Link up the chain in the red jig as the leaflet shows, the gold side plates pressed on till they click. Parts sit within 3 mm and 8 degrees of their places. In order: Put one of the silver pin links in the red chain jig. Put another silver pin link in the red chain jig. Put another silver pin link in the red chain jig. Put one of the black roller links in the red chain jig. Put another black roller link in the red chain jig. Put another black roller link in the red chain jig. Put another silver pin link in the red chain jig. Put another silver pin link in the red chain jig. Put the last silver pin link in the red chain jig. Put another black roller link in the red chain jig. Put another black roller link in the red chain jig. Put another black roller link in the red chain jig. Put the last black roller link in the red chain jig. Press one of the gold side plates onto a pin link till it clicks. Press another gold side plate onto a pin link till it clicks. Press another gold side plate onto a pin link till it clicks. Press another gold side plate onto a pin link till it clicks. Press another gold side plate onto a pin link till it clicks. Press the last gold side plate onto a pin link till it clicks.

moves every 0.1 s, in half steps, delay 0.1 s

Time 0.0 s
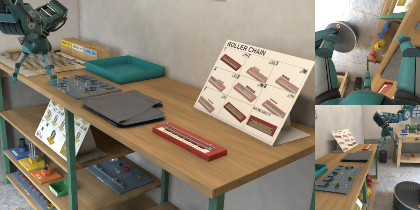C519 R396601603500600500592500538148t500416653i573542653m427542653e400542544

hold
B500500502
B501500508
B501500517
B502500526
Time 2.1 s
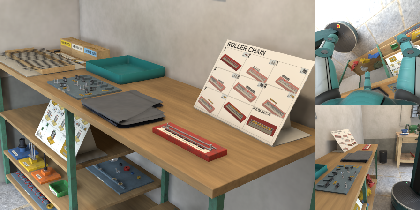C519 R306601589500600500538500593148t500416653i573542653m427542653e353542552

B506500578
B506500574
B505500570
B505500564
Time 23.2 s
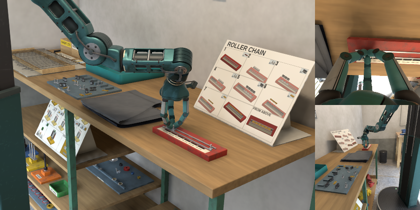C519 R516628569500600500521500402003t500491653i507504652m491505653e454564559

hold
hold
hold
hold
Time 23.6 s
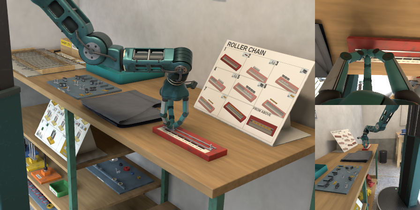C519 R516628569500600499521499402003t500491653i507504652m491505653e454564559

Ri499500500m501499499
Rt500499500m501500500
Ri501501500m499501500
Rt500498500i502501500m498501500
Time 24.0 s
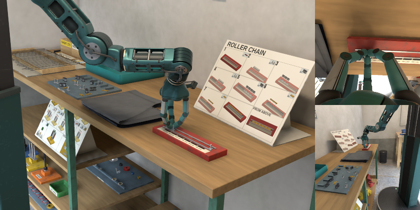C519 R516628569500600499521499402003t500491653i507504652m490506653e454564559

Rt500497500i503502500m498501500
Rt500497500i503502500m497502500
Rt500492500i508504500m493504500
Rt500491500i509505501m493504500
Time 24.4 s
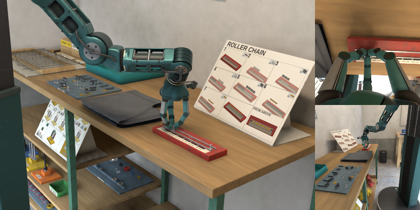C519 R516628569500600499521499402008t500488653i509505652m488507653e454564559

hold
hold
Ri502501500
hold
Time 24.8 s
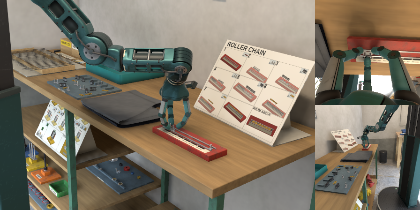C519 R516628569500600499521499402026t500479653i518510653m482511653e454564559

R500494500
R499484501
R499476501
R500468500
R500472500
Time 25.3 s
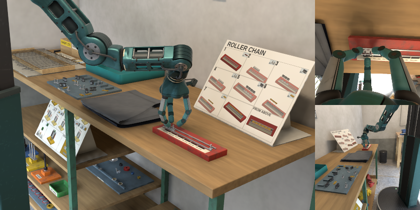C519 R516625569500600499521499402027t500479653i518511653m481511653e454565559

R500484500
hold
hold
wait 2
R484496520500498500500t500503500i498499500m502499500
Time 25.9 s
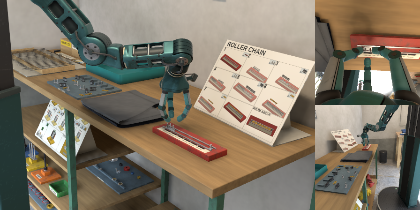C519 R516622569500600499521499402027t500479653i518511653m481511653e454565559

R466490545500496500500t500508497i491495496m510494496
R446490568500494500500t500503500i498499500m503498500
R435492579500494500500t500505498i494497497m506496497
R429496587501494501500t500512495i486492492m514492492
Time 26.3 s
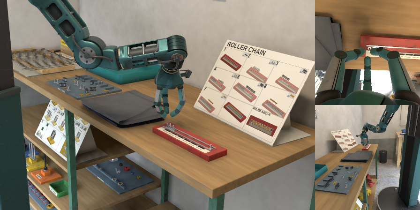C519 R510620577500600500524499403015t500484651i513508651m487507651e448569563

R429498587501494501500t500501500i499499500m502499500
R431500584t500506497i492495496m509495495
R431500584500496500500t500493504i507504505m493504505
R430500585500494500500m493504503
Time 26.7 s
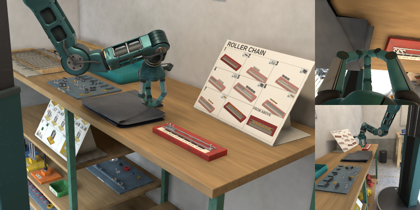C519 R495619595500600500527500404004t500489650i509505649m492504649e436576570

R430500585501492501500t500494503
R431500587501494501500
R431500587501494501500
R430500585501494501500
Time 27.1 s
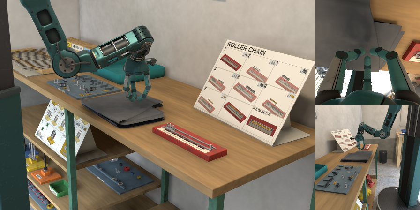C519 R480619612500600499532499405016t500484653i514508652m486508652e426580575

R431502584503494500500
R431502584501494499500
R430502585500494500500
R431502587501494501500
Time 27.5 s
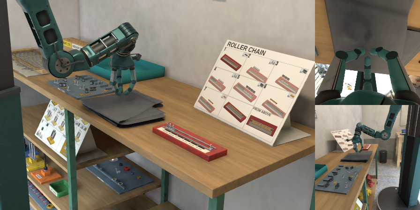C519 R465620630501600499536499407017t500484652i514508653m486508652e419581579

R431502587
R431502584501496501500
R430502585501494501500
R431502587503494500500
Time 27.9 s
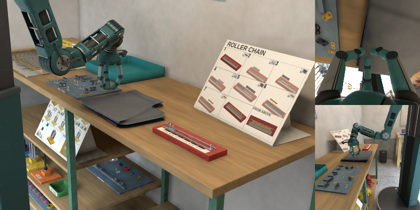C519 R451620648500600499539499408017t500484652i514508653m486508652e416581585

R431504587503494500500
R431504584501494501500
R431504584501494501500
R431504587501494499500
